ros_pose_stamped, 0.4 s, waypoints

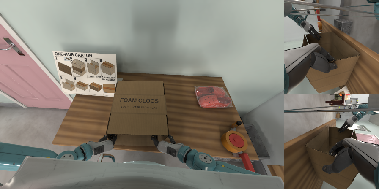R 283 -86 909, 76 7 -64, -5 100 5, 49, tips 15 13 125, 21 78 125, 4 77 125. L 270 184 906, 76 7 -64, -6 100 5, 0, tips 15 -39 124, 21 -50 125, 6 -52 125. Base. Head 4 54. Camera 99 5 1515, 59 4 -81, 7 -100 0
right_pose: {position: {x: 0.2828, y: -0.0860, z: 0.9090}, orientation: {x: -0.013, y: 0.907, z: 0.033, w: 0.421}}
right_gripper: {position: 0.0491}
right_thumb: {thumb_x: 0.0153, thumb_y: 0.0134, thumb_z: 0.1247}
right_index: {index_x: 0.0211, index_y: 0.0777, index_z: 0.1252}
right_middle: {middle_x: 0.0042, middle_y: 0.0773, middle_z: 0.1253}
left_pose: {position: {x: 0.2696, y: 0.1836, z: 0.9059}, orientation: {x: -0.015, y: 0.906, z: 0.032, w: 0.421}}
left_gripper: {position: 0.0000}
left_thumb: {thumb_x: 0.0155, thumb_y: -0.0389, thumb_z: 0.1240}
left_index: {index_x: 0.0210, index_y: -0.0503, index_z: 0.1254}
left_middle: {middle_x: 0.0059, middle_y: -0.0519, middle_z: 0.1253}
base: {forward: 0.0000, left: 0.0000, turn_left: 0.000}
head: {pan: 0.070, tilt: 0.942}

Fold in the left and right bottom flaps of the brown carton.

right_pose: {position: {x: 0.2825, y: -0.0861, z: 0.9089}, orientation: {x: -0.013, y: 0.907, z: 0.033, w: 0.421}}
right_gripper: {position: 0.0368}
right_thumb: {thumb_x: 0.0153, thumb_y: 0.0198, thumb_z: 0.1247}
right_index: {index_x: 0.0210, index_y: 0.0707, index_z: 0.1252}
right_middle: {middle_x: 0.0042, middle_y: 0.0694, middle_z: 0.1253}
left_pose: {position: {x: 0.2697, y: 0.1839, z: 0.9058}, orientation: {x: -0.016, y: 0.906, z: 0.032, w: 0.421}}
left_thumb: {thumb_x: 0.0214, thumb_y: -0.0729, thumb_z: 0.1060}
left_index: {index_x: 0.0187, index_y: -0.0271, index_z: 0.1126}
left_middle: {middle_x: 0.0049, middle_y: -0.0385, middle_z: 0.1180}
head: {pan: 0.068, tilt: 0.943}
